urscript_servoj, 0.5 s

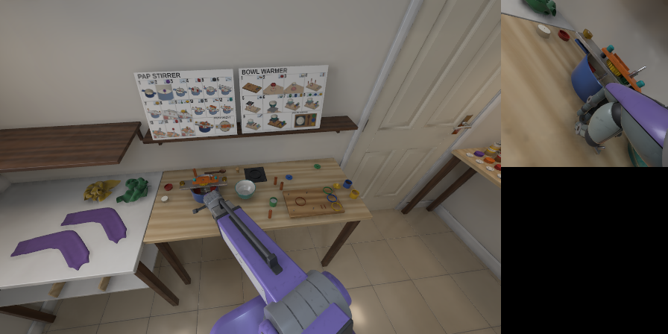R joints -7 70 51 -13 -35 18, 658 68 28, 0 -3 -100, 100 -5 0, 9, tips 16 35 121, 23 59 122, 6 59 122, -8 30 72, -16 31 63. Torso joints 708. Base. Camera 31 136 892, 66 -31 -69, -43 -90 0
servoj([-0.1295, 1.2289, 0.051, -0.2323, -0.6073, 0.3151])
rq_move(230)
set_thumb([0.016, 0.035, 0.121])
set_index([0.023, 0.059, 0.122])
set_middle([0.006, 0.059, 0.122])
set_ring([-0.008, 0.030, 0.072])
set_little([-0.016, 0.031, 0.063])
set_torso([0.708])
set_base([0.000, 0.000, 0.0000])

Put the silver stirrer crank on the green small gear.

servoj([-0.1298, 1.2731, 0.042, -0.2195, -0.6506, 0.2987])
rq_move(255)
set_thumb([0.017, 0.056, 0.112])
set_index([0.021, 0.048, 0.118])
set_middle([0.005, 0.049, 0.118])
set_ring([-0.008, 0.029, 0.065])
set_little([-0.016, 0.030, 0.058])
